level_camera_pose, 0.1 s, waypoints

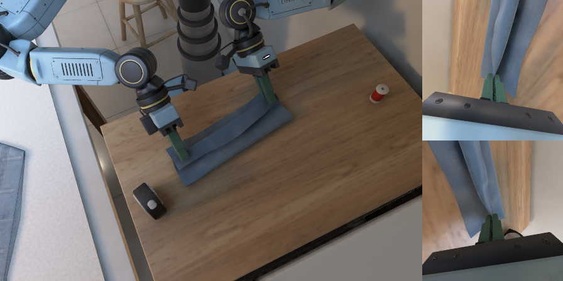R -91 652 277, 36 72 -59, 38 -69 -61, 3. L 111 653 416, 37 72 -58, -39 69 61, 3. Camera 685, -4 90 43, 100 4 0
R477663319536572441538431439003 L528663354537572442461569561003

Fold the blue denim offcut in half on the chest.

R477664320537571440538430440006 L527664355538571441462570560000
